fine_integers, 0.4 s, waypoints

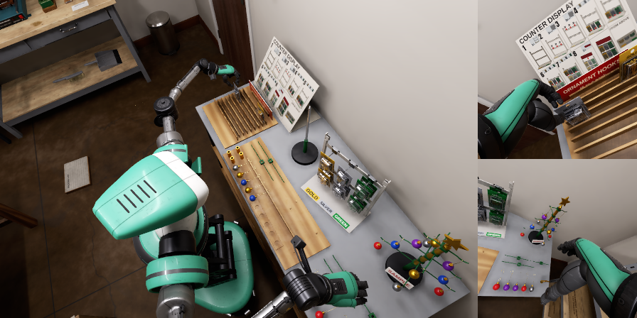R 506 -309 433, 0 0 -100, 100 0 0, 96, tips 15 -12 123, 21 106 124, 4 106 125, -13 107 122, -28 104 102. L 316 795 120, 21 -7 -98, -94 -31 -18, 16, tips 15 -31 124, 23 -63 126, 6 -63 125, -10 -40 66, -22 -39 60. Base. Camera 354 -392 1301, -5 51 -86, 98 -12 -13
50631,-30903,43329,22201,22212,12,9600,1495,-1204,12306,2111,10565,12424,395,10633,12532,-1254,10668,12163,-2815,10436,10223,31598,79501,12005,-24670,18098,-3270,1650,1502,-3119,12402,2335,-6276,12563,632,-6262,12529,-1000,-4033,6606,-2161,-3889,6001,0,0,0

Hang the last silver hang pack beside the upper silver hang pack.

50606,-30932,43335,22203,22212,16,9600,1492,-1200,12307,2113,10562,12425,393,10631,12533,-1256,10666,12164,-2816,10434,10224,31695,79567,10928,-24660,18072,-3269,1621,1505,-3099,12405,2348,-6285,12598,701,-6248,12491,-1029,-4037,6645,-2141,-3891,6011,-3,1,0
